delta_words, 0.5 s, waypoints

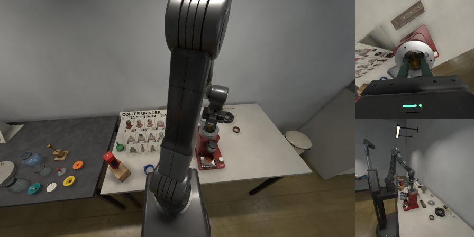R 185 564 471, 0 100 1, 93 0 -36, 30. Base. Camera 816, 0 73 69, 100 0 0

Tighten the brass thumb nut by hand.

R up 1 ccw 61 B500500500
